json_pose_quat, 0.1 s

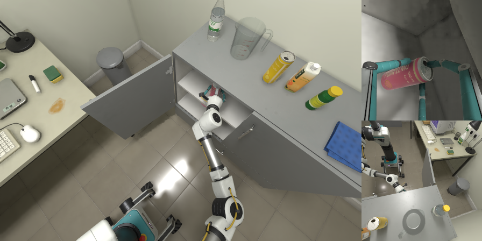R 953 285 715, 78 51 -37, 63 -63 46, 48, tips 0 -34 199, 17 10 196, -32 20 200. Camera 471 40 1460, 23 27 -93, 75 -66 -1
{"arm": {"position": [0.953, 0.285, 0.715], "rotation": [0.019, -0.706, -0.431, -0.562], "gripper": 0.048, "thumb": [0.000, -0.034, 0.199], "index": [0.017, 0.010, 0.196], "middle": [-0.032, 0.020, 0.200]}}

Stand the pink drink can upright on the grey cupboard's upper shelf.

{"arm": {"position": [0.959, 0.288, 0.706], "rotation": [0.018, -0.705, -0.431, -0.563], "gripper": 0.033, "thumb": [0.000, -0.023, 0.197], "middle": [-0.019, 0.005, 0.196]}}
